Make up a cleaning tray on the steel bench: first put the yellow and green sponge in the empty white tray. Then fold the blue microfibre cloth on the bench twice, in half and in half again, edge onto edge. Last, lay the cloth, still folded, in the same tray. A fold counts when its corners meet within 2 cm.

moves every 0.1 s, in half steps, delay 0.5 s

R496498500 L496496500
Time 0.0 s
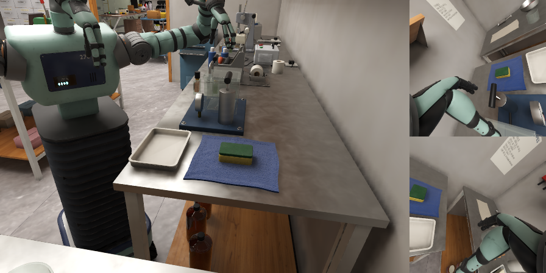C529 R437533394500600500558500419080t513490603i518589604m503590605e353490386 L511536476500600500442500582081t513510603i518411604m503410605e493537553

hold
L497500499
R498496501 L497502495499504503500
L497506490499506505500e507506491
L498510485499506505500e509508488
L498512480498508508500e511512487
L497514476497510511500e513514483
L494518471497512511500e514512480
L491520466496514512500e512508481
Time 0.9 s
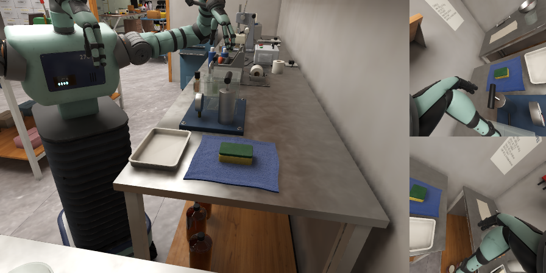C529 R437532394500600500558500419080t513490603i518589604m503590605e353490386 L511538475498600500444499583081t513510603i518411604m503410605e494538553

L491520461496516512500e515510475
L491522457497518514500e518510468
L489522451497520514500e521512462
L486520445494520513500e520508463
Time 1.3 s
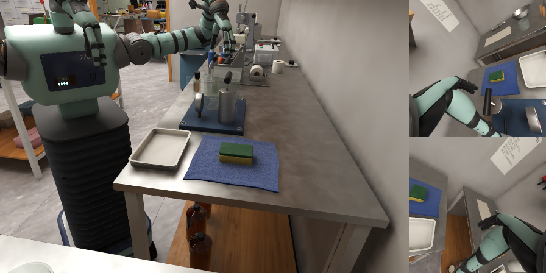C529 R437532394500600500558500419080t513490603i518589604m503590605e353490386 L511542469490599499451496587081t513510603i518411604m503410605e496541549

L481522441494520513500e520506460
L479520441496520512500
L477518437497520511500e520502448
L477516434496520509500e518492448
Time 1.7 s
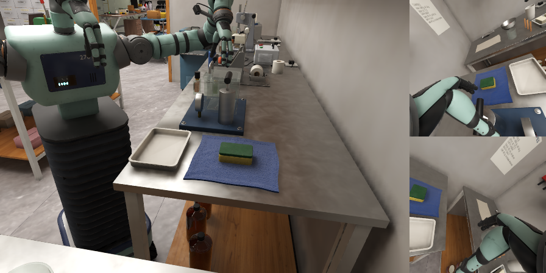C529 R437532394500600500558500419080t513490603i518589604m503590605e353490386 L509547459479598499464493593081t513510603i518411604m503410605e500542542

L477514437497520507500e514484450
L476512440498518504500e511476449
L477510442497516502500e509476453
L480508447497514499500e507468454
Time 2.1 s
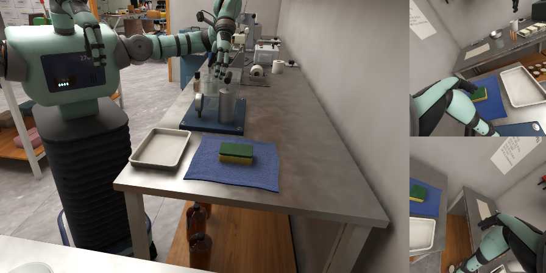C529 R437532394500600500558500419080t513490603i518589604m503590605e353490386 L505553445470595501480492598081t513510603i518411604m503410605e504542533

Re502506496 L485508451500512496500e502462457
Re503502498 L491504457499510494500e497458460
L497500464499508491500e493452465
L504498472500504488500e491452473
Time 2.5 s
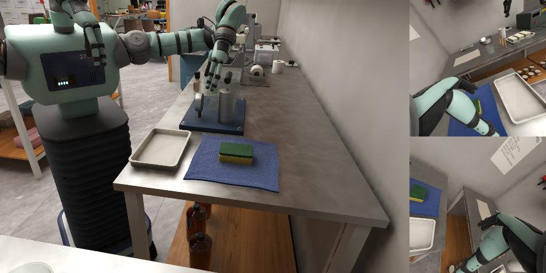C529 R437532395500600500558500419080t513490603i518589604m503590605e353490387 L500556432467594505494492600081t513510603i518411604m503410605e507537522

L511492475499502487500e489452474
L519490482498500485500e486450480
L524490490498498485500e485454486
L529486494498496485500e484456489
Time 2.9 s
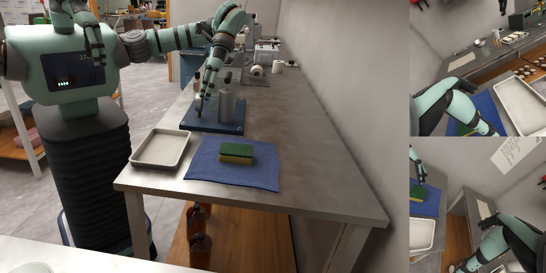C529 R437533394500600500558500419080t513490603i518589604m503590605e353490386 L499558422471595509503491600081t513510603i518411604m503410605e506527513

L532480499500494484500e483458494
L535478505499494482500e482460497
L536478509497494483500e483464499
L534476510496494486500e482466501
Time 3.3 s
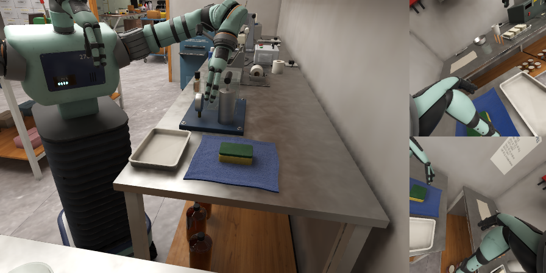C529 R437533394500600500558500419080t513490603i518589604m503590605e353490386 L504557418481598508502492600081t513510603i518411604m503410605e503516510

L530478512497494488500e484472500
L526478512500494488500e487478501
L522480510498494489500e490482499
L517484509498496492500e491486501
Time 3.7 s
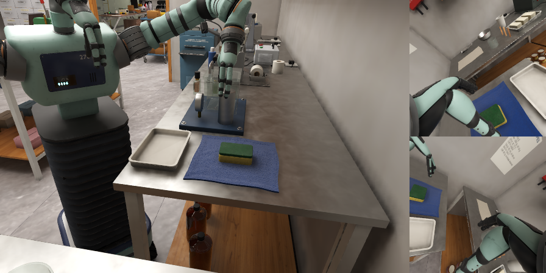C529 R437532394500600500558500419080t513490603i518589604m503590605e353490386 L513553418492600506497494600081t513510603i518411604m503410605e499507510

L510488508499498494500e495492499
L505490504
L499494503
hold
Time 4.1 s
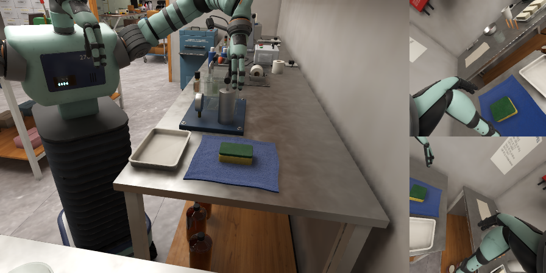C529 R437532394500600500558500419080t513490603i518589604m503590605e353490386 L520549420500600504492496600081t513510603i518411604m503410605e496502511

hold
hold
hold
hold
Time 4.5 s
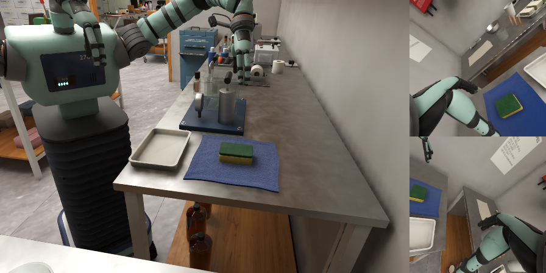C529 R437532394500600500558500419080t513490603i518589604m503590605e353490386 L522548421503600503491497600081t513510603i518411604m503410605e495501512

L494494501
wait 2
L497514495500504500500t500499500i500501500m500501500
L500536484500508500500t500496501i500502501e516522476
L502556473501512502500t500484504i500510503m500506501e525542469
L504574467501518502500t500499500i500501500m500502500e530554461
L505586465499520503500
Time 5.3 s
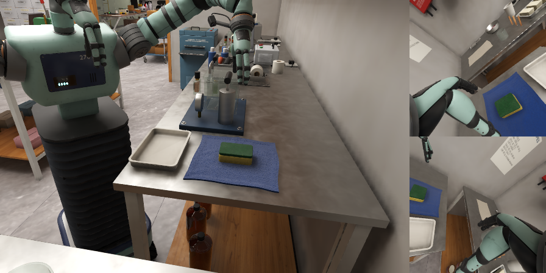C529 R437532394500600500558500419080t513490603i518589604m503590605e353490386 L522548421503600503491497600081t513510603i518411604m503410605e495501512

L505588465499520503500
L504588467498518501500
L502584473498516501500
L501570486
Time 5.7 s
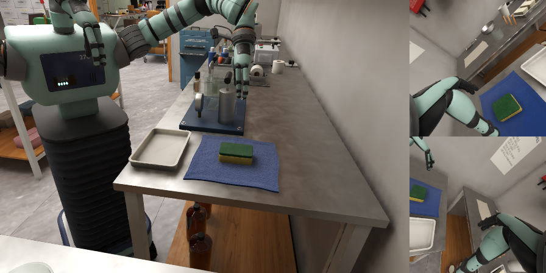C529 R437533394500600500558500419080t513490603i518589604m503590605e353490386 L522560416502600504501496600074t513502606i518417606m503414606e500509506

L498552497t500501500
L496524500
hold
hold
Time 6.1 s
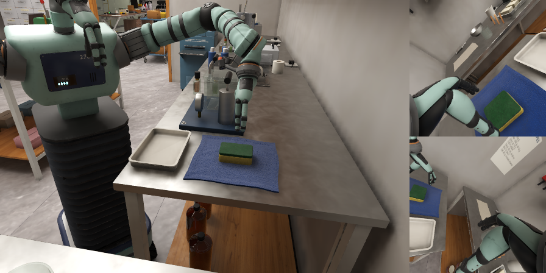C529 R437532394500600500558500419080t513490603i518589604m503590605e353490386 L524581409501600504515496599080t513507604i518417606m503413605e504520496

hold
L498516501500502500500
L500534500e507534491
L499538498e507538496
